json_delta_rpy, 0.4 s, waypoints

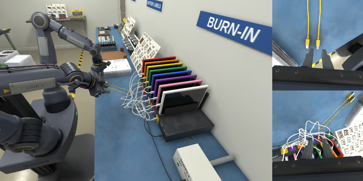R 412 -58 194, 50 44 -75, -19 89 41, 24. L 374 241 69, 0 0 -100, -67 -74 0, 22. Base. Camera 432 -585 607, 20 74 -64, 97 -24 1

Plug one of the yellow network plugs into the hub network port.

{"right": {"position": {"x": 0.0, "y": 0.1, "z": 0.0}}, "left": {"position": {"x": -2.9, "y": 0.8, "z": -53.4}, "rotation": {"roll": 0.0, "pitch": 0.1, "yaw": 1.8}}}
